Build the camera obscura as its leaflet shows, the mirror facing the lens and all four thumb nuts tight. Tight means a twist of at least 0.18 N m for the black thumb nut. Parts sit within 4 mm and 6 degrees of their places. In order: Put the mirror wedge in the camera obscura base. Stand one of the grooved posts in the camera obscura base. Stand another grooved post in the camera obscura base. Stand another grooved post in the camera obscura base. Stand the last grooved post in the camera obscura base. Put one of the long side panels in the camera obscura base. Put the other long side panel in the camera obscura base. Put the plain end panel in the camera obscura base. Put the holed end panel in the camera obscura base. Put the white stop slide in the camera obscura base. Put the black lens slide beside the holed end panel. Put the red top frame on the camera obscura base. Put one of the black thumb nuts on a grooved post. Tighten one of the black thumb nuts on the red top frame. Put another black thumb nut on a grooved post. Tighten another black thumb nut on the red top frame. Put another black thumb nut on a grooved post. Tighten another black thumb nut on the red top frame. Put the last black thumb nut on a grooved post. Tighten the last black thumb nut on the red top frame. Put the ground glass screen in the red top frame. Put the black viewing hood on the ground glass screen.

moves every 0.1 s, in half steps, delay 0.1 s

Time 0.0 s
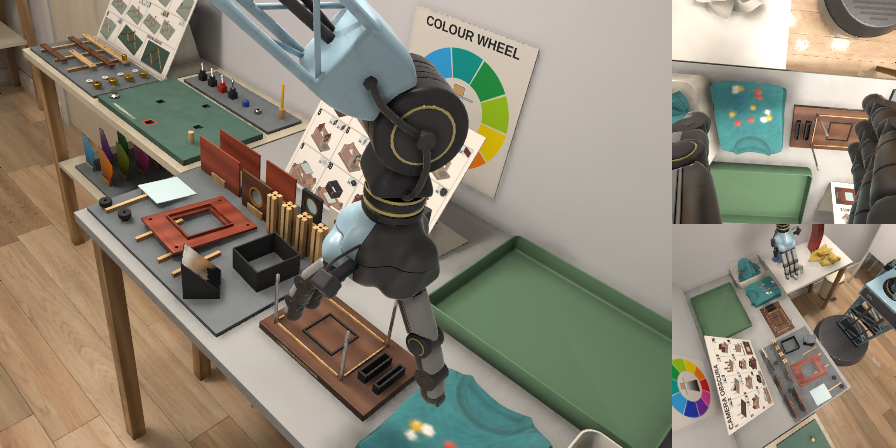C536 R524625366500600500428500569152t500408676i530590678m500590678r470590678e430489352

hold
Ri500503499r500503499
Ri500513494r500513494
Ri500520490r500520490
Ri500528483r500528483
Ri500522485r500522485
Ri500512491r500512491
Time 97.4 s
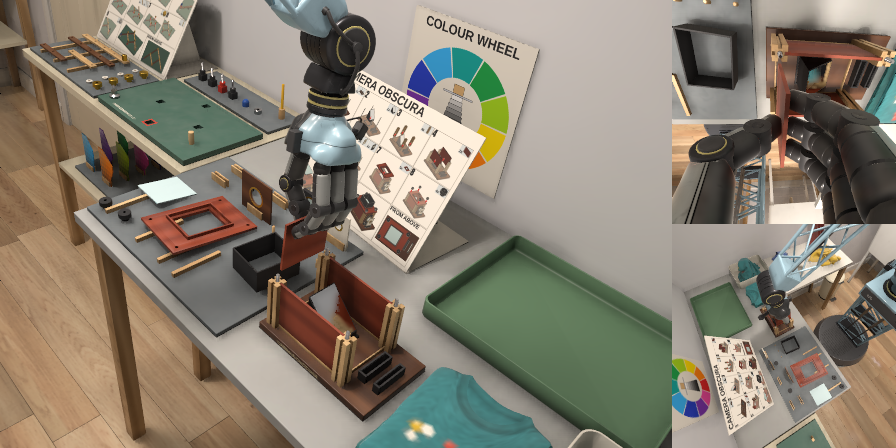C536 R505641441493598479571490430000t500488675i530508678m500509677r470509678e431495421

hold
R500500500
hold
R500504500
R499510502498502499500
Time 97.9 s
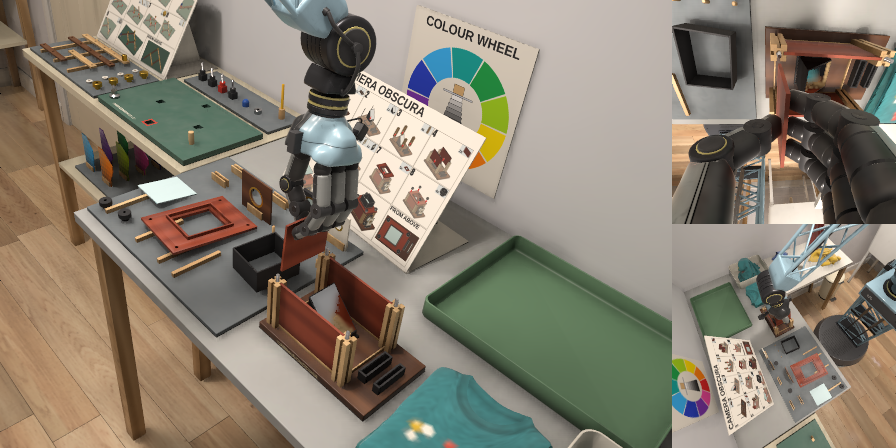C536 R505641441493598479571490430000t500488675i530508678m500509677r470509678e431495421

R499512502
R499512502
R500510500499500497500
R498508499
R497504501
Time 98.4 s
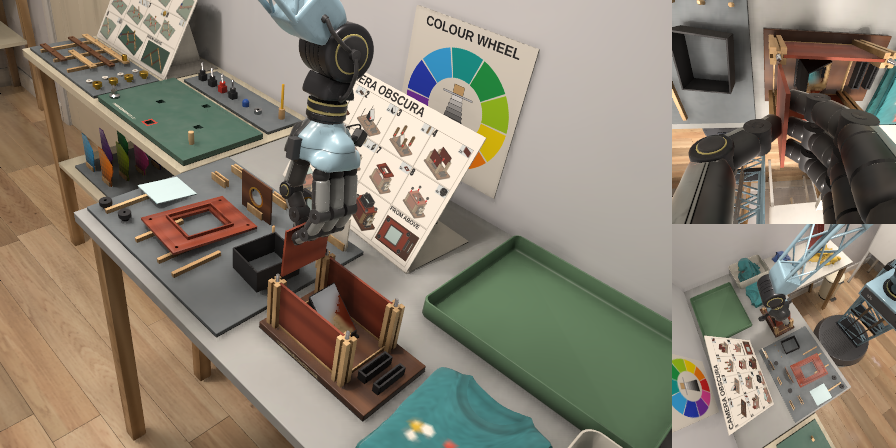C536 R505644441494597478570489430000t500488675i530508678m500509677r470509678e432496423

R497504501
hold
R498502504
R498502504
R502504501
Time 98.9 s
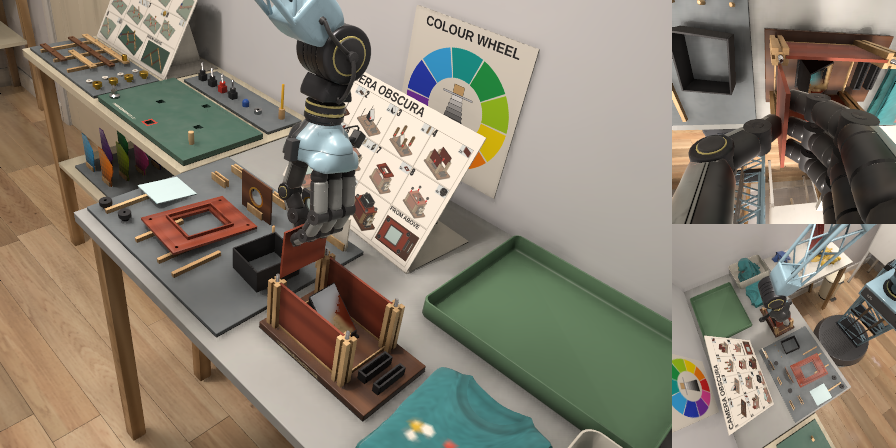C536 R505644442494597478570488430000t500488675i530508678m500509677r470509678e432497423

R504504502
R503502503
R503502503
hold
R502504501
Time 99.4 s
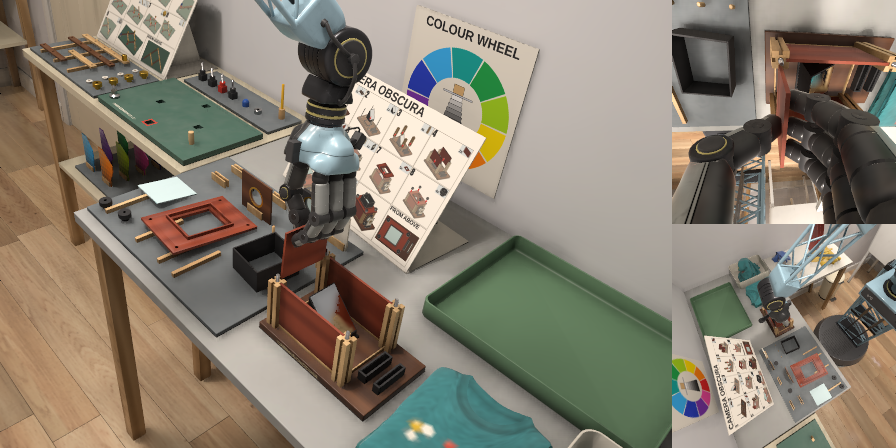C536 R505645442494597478570488430000t500488675i530508678m500509677r470509677e433498424

R500504500500502500500
R498504499503502499500
R494506498503500497500
R493508495504498495500
R493510495505500493500
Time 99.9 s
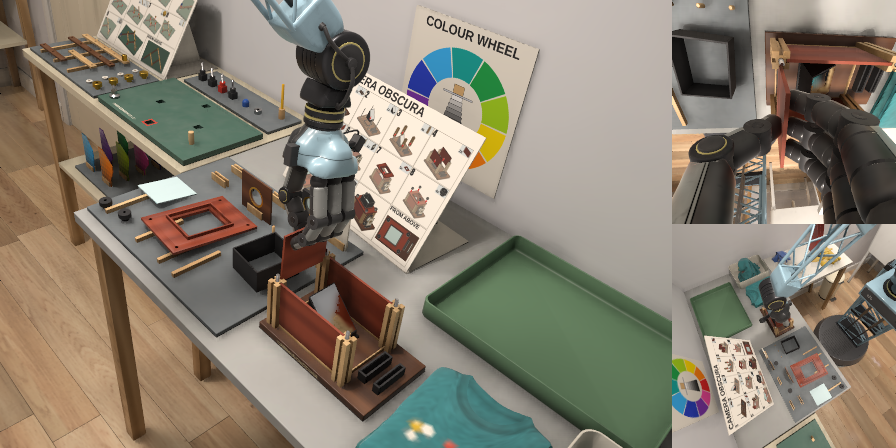C536 R505647442495598479570489429000t500488675i530508678m500509677r470509678e433497424

R497506497504500495500i500484492r500485493
hold
hold
R498518499
R499536497502500501500
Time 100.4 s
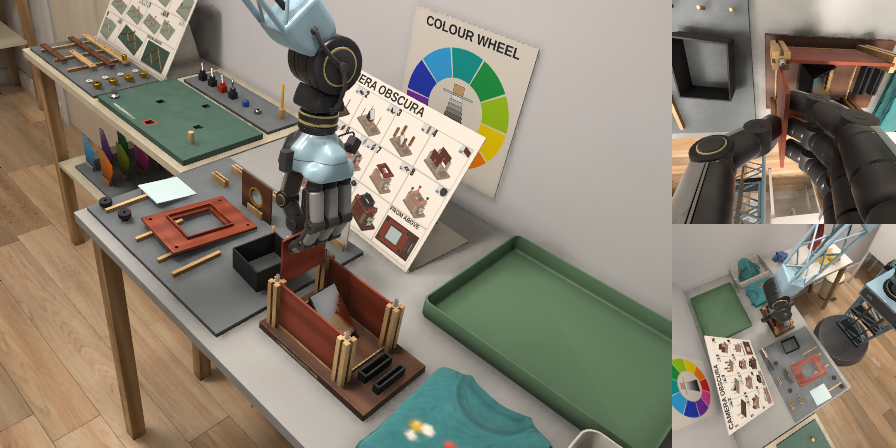C536 R504648441498598482570488429000t500488675i530508678m500509677r470509678e432496423

R501554498
R503564499
R501560498501500498500
R501546498
R501530498
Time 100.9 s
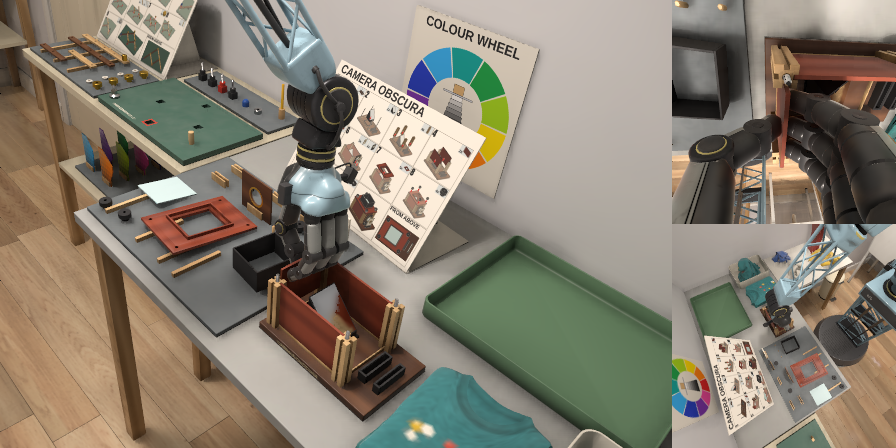C536 R504664441498598482570489429000t500488675i530508678m500509677r470509678e439504428

R500522500
R500512500
hold
hold
hold
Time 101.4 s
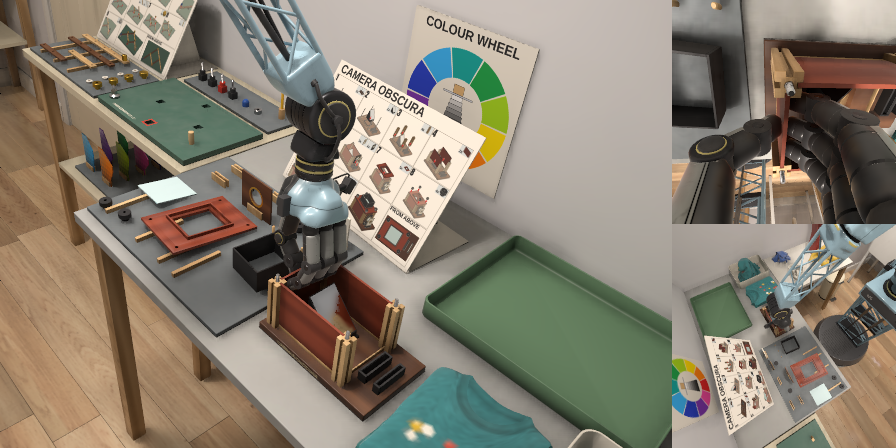C536 R504667441498598482570489429000t500488675i530508678m500509677r470509678e441506429

R500500500t500520490i500488495m500490496r500488495
R500502500t500507497i500496498m500497498r500496498
Rt500499500i500501500m500501500r500501500
R499502502
Rt500499500m500501500
R500496500i500501500r500501500
R500478500t500497500i500503500m500503500r500503500
R498458504500502500500t500493500i500509500m500507500r500508500
